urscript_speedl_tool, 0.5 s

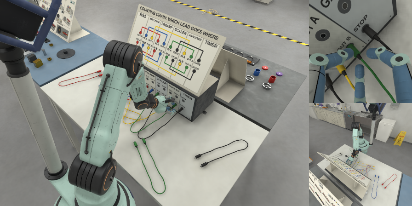R 96 860 794, 63 66 41, -31 70 -64, 27, tips 0 -22 147, 19 10 146, -19 9 146. Base. Camera 925, 0 72 69, 100 0 0

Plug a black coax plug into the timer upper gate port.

speedl(in_tool([0.003, -0.007, -0.018, -0.01, 0.02, 0.02]), a=5)
rq_move(201)
set_thumb([0.000, 0.000, 0.000])
set_index([-0.013, -0.008, -0.002])
set_middle([0.016, -0.007, -0.002])
set_base([0.000, 0.000, 0.000])
